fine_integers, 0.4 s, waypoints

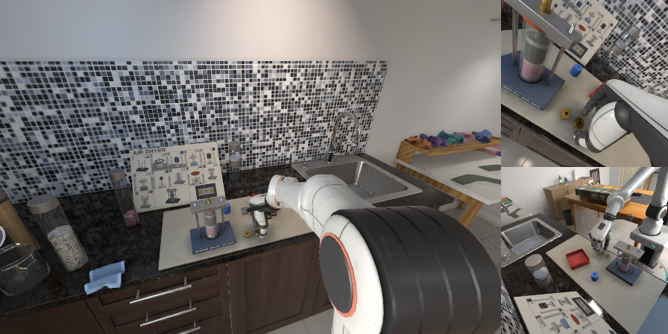R 618 -37 29, 0 0 -100, 100 8 0, 23, tips 21 36 177, 22 98 178, 9 62 103, -14 58 92, -30 55 83. Camera 30 135 618, 86 -20 -46, -23 -97 0
61801,-3657,2852,21278,23094,-48,2318,2119,3552,17666,2178,9790,17813,891,6211,10253,-1412,5776,9238,-3003,5460,8270

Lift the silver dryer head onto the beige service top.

61751,-3687,3140,21288,23103,-57,1673,2119,4052,17666,2086,9309,17816,857,6174,10553,-1415,5741,9319,-2981,5561,8428
